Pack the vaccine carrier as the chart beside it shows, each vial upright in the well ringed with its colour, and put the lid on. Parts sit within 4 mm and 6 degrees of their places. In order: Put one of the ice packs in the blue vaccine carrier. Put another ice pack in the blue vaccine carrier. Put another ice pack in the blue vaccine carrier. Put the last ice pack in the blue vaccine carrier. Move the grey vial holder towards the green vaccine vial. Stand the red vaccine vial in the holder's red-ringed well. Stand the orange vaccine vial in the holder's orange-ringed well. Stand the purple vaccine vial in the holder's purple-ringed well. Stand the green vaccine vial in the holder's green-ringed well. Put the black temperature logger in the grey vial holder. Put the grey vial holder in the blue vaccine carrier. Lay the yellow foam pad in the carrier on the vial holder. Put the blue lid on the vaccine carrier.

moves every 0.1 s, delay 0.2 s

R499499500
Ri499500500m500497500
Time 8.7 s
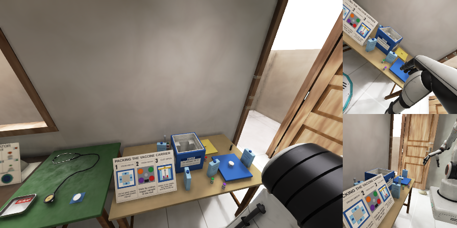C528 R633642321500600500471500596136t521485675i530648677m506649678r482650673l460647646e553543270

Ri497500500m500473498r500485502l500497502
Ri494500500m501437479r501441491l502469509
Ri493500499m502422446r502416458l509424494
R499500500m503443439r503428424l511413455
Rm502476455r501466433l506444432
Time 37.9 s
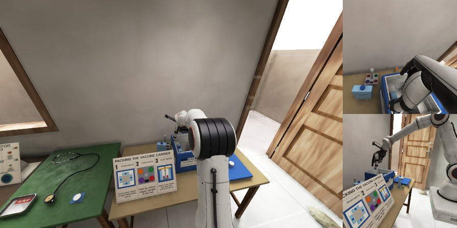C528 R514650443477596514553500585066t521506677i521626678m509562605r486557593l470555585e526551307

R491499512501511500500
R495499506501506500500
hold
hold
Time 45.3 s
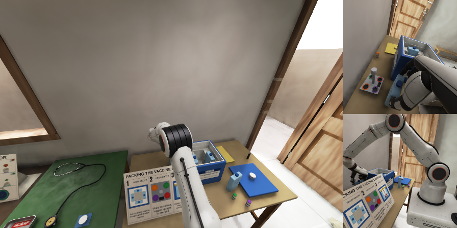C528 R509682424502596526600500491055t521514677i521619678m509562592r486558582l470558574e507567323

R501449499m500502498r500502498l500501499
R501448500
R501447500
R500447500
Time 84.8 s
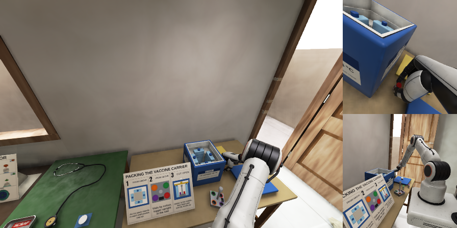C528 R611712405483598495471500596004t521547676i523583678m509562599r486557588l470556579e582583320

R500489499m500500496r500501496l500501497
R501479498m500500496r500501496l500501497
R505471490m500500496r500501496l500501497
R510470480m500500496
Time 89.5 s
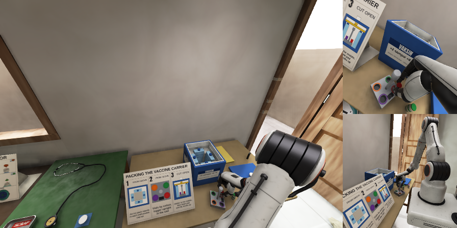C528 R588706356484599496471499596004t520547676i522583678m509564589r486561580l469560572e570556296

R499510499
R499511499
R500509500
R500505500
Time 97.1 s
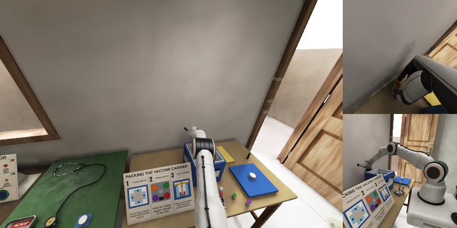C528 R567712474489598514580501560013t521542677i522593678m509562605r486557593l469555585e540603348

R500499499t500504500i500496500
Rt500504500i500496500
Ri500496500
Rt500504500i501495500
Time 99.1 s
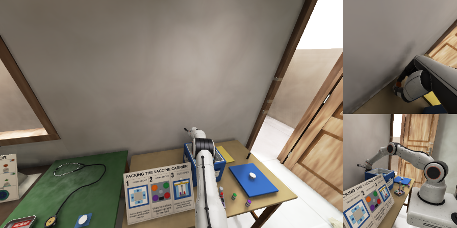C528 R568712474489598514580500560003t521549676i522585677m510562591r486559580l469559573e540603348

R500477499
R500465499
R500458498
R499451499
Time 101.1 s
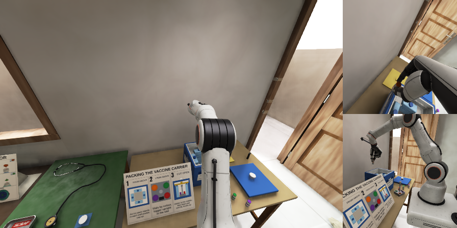C528 R569642434496598520598500521004t522549676i522585677m509564589r485560580l469559572e534552310

R502502444498518500500
R502502444497518500500
R502502444497517500500
R502502444498517500500
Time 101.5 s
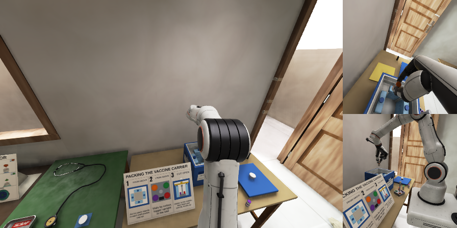C528 R570642410501598520600500495004t522549676i522585677m509564589r485560580l469559572e532546297

R503502445498517500500
R503502444498518500500
R502503444498518500500
R502502445498517500500
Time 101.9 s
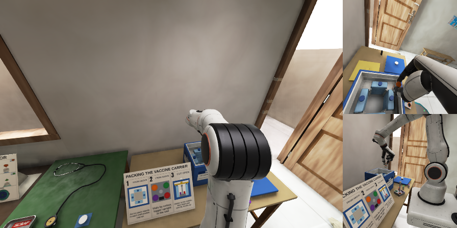C528 R571643386505598519595501470004t522549676i522585677m509564589r485560580l469559572e531542283

R502503446498517501500
R503507446498517501500
R503514447498517500500
R502525453498515500500
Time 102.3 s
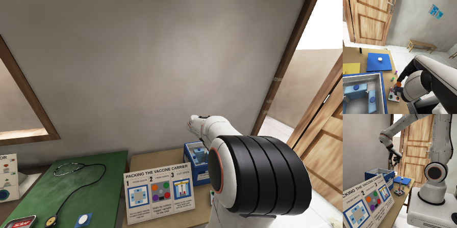C528 R572644366508598518587502450004t522549676i522585677m509564589r485560580l469559572e531540271

R501536463498512500500
R501546475498509500500
R501551486498505500500
R501553494
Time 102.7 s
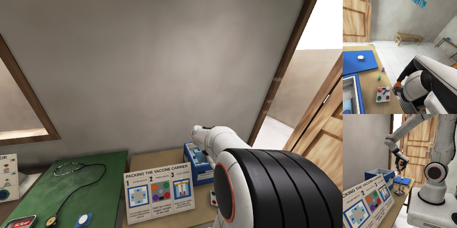C528 R573657347512598515575501434004t522549676i522585677m509564589r485560580l469559572e531540271

R500553498
R500552499
R500551499
R500545499
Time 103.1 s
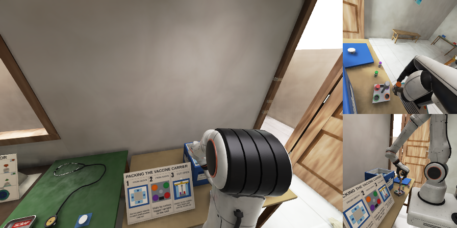C528 R573684345512598513573500431004t522549676i522585677m509564589r485560580l469559572e532543289

R500536500
R500525500
R500517500
R500508499
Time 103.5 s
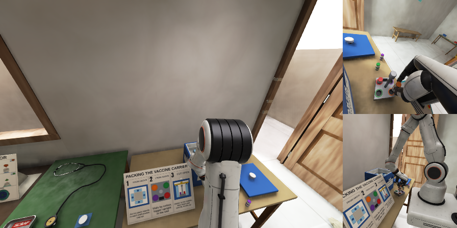C528 R573699345512598513573500431004t522549676i522585677m509564589r485560580l469559572e533549304

R500502499
hold
hold
hold
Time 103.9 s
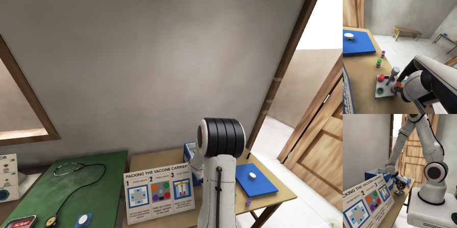C528 R573703345512598513573500432004t522549676i522585677m509564589r485560580l469559572e534550306

hold
hold
hold
R501500500
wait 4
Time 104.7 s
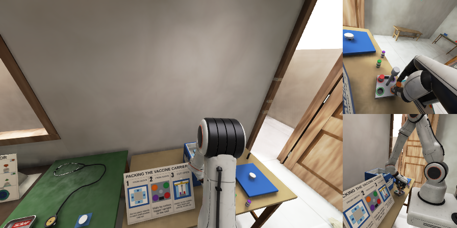C528 R573703345512598513573500432004t522549676i522585677m509564589r485560580l469559572e534550306

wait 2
R498501501499500500500
R498502501498500499500
R499502501
R500503500
R500503500
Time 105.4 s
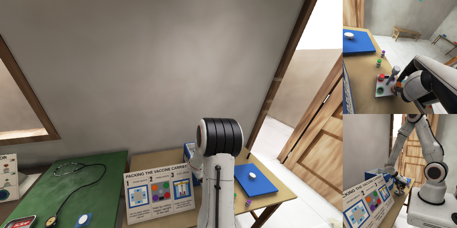C528 R573704345513599511573498432004t522549676i522585677m509564589r485560580l469559572e533551308

R500503499t500509498r500501499
R500503499
R500503499
hold
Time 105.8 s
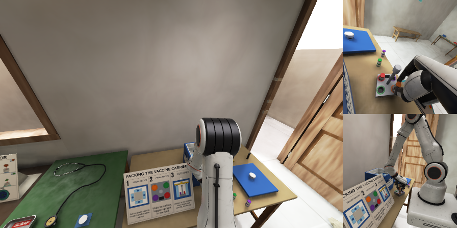C528 R573706345513599511573498432004t522549676i522585677m509564589r486561579l469559572e533552310

R500500500
hold
hold
R500505499
R500511499
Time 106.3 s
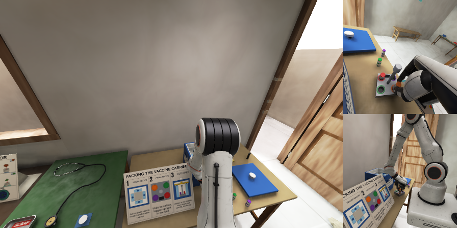C528 R573706346513599511573498432004t522549676i522585678m509564589r486561579l469559572e534553310

R500512500
R500509500
R500504499
hold
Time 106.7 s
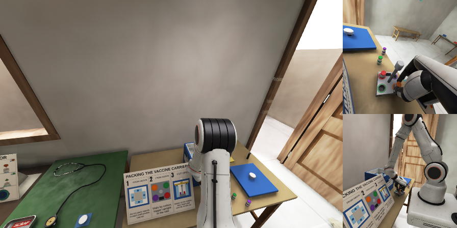C528 R573711346513599511573498432004t522549676i522585678m509564589r486561579l469559572e534555314

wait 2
R500499500t501504499i501496499
R500498500t499500500i500499500
Rt500499500i500501500
Rt500498500i499502500
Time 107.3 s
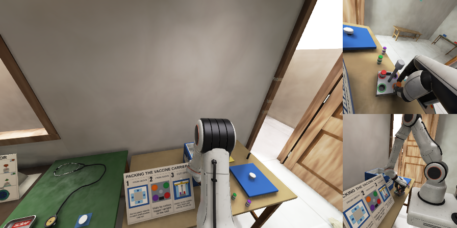C528 R573711345513599511573498432004t522549676i522586678m509564589r486561579l469559572e534555314

Rt500498500i499502500
Rt500497500i499503500
Rt500491500i500508500m500498504r500498505l501498505
Ri500507500m500499505l500498504
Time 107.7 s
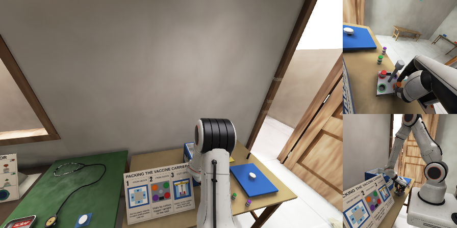C528 R573711346513599511573498432008t521546677i522588678m509564589r486561579l469559572e534555314

Rm500498511r500497510l501497508
Rm500501507l500499504
R500498499t500499500m500500504r500500505
R500489499501500501500m500500503r500500503l501500502
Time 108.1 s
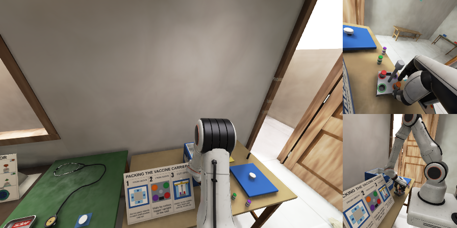C528 R573711346513599511573498432019t521538677i522596678m509562599r486558589l469556579e534555314

R499479499m500500503r500500503l501500502
R492471497501497501500m500500503r500500503l501500502
R482467495500493501500m500500503r500500502l500500502
R470469491498489501500m500500503l500500502
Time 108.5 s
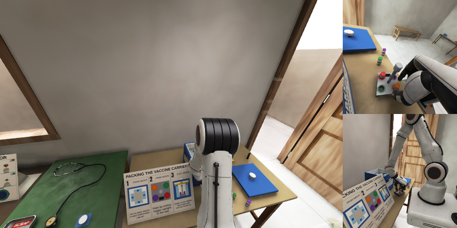C528 R571703345511598513574500433020t521538677i522596678m509562602r486558592l469556581e533550305

R463476490498486502500m500500503r500499501l500500502
R463483490498487502500
R470489491498489501500l501499501
R483495496499493501500l501499501
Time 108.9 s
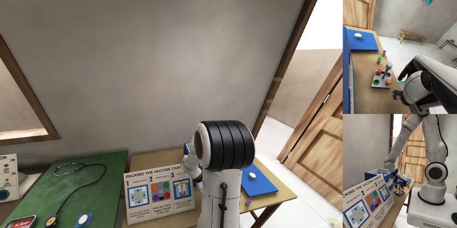C528 R556691341508599513585500447020t521537677i522596678m509562605r486557594l469556584e528543289

hold
hold
hold
hold
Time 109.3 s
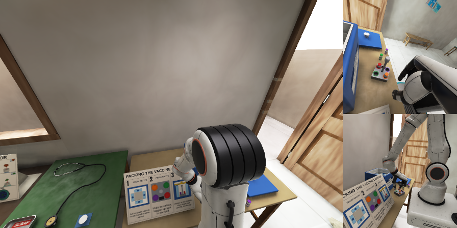C528 R552690340507599512588500453020t521537677i522596678m509562605r486557594l470555584e527542286

B498496500
B494490500
B490483500
B487477500
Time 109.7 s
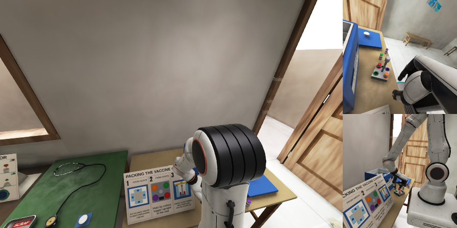C528 R552690340506599512588500453020t521537677i522596678m509562605r486557594l470555585e527542286

B483470500
B479464500
B476459500
B473453500
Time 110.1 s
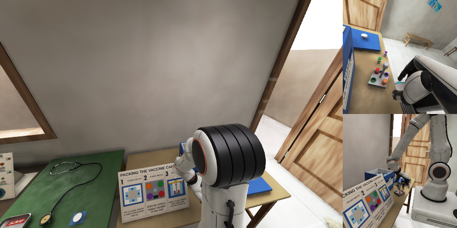C528 R552690340506599512588500453020t521537677i522596678m509562605r486557594l470555585e529542285

B471449500
B469445500
B468443500
B466440500
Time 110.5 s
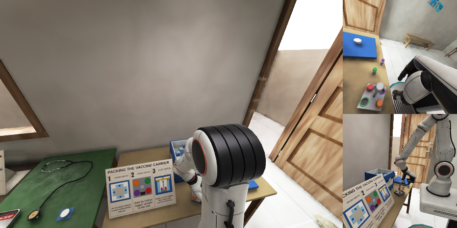C528 R552690340506599512588500453020t521537677i522596678m509562605r486557594l470555585e530542285

B465439500
B465439500
B466440500
B466440500
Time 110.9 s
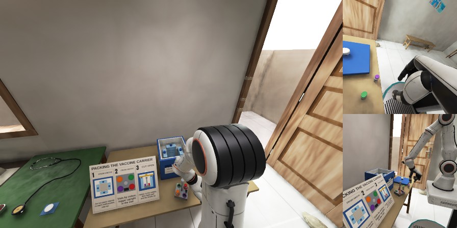C528 R552690340506599512588500453020t521537677i522596678m509562605r486557594l470555585e527542286

B467442500
B468445500
B470448500
B473453500
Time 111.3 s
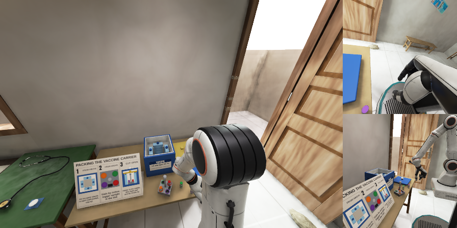C528 R552690340506599512588501453020t521537677i522596678m509562605r486557594l470555585e527542286

B476458500
B479463500
B482468500
B486475500
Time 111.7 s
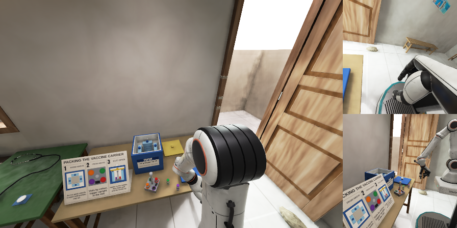C528 R552690340506599512588501453020t521537677i522596678m509562605r486557594l470555585e529542285

B490482500
B494489500
hold
hold
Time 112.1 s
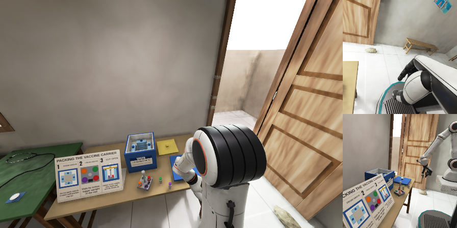C528 R552690340506599512588501453020t521537677i522596678m509562605r486557594l470555585e526542286

hold
hold
hold
R492501505500497500500
